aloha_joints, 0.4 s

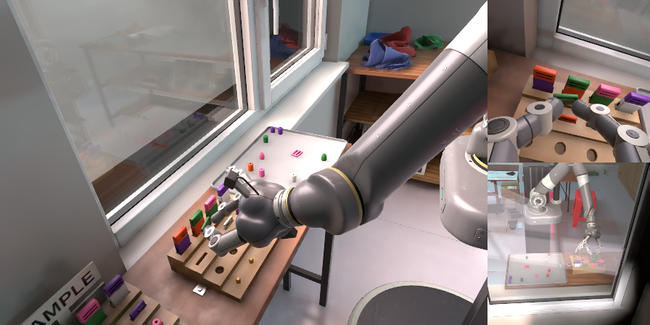R joints -88 33 -40 125 92 -32 56, 552 322 105, 84 -6 -54, 6 -98 20, 9, tips 0 -19 175, 30 115 165, 0 14 178, -30 115 165. Torso joints 731. Camera 271 692 552, 40 -72 -56, -90 -44 -8
[-1.534, 0.581, -0.704, 2.190, 1.603, -0.560, 0.984, 0.06, 0.000, -0.019, 0.175, 0.030, 0.115, 0.165, 0.000, 0.014, 0.178, -0.030, 0.115, 0.165, 0.731]

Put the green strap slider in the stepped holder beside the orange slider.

[-1.563, 0.714, -0.675, 2.071, 1.820, -0.625, 1.092, 0.00, 0.000, -0.017, 0.175, 0.030, 0.116, 0.164, 0.000, 0.011, 0.177, -0.030, 0.115, 0.165, 0.731]
